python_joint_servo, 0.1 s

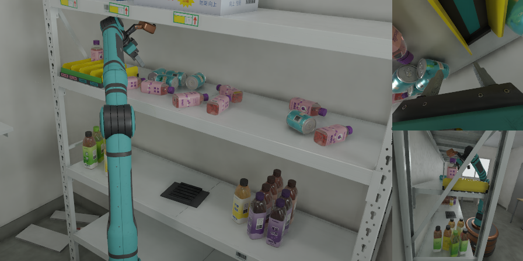R joints -35 8 60 -32 87 65, 704 304 606, 60 -22 -77, 53 83 17, 71. Base. Camera -874 -624 1043, 85 33 -40, 38 -92 5
arm.servo_j([-0.607, 0.139, 1.041, -0.552, 1.527, 1.132])
arm.gripper.move(0.071)
base.move(0.000, 0.000, 0.000)

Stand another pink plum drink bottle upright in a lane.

arm.servo_j([-0.495, 0.068, 1.099, -0.233, 1.533, 1.070])
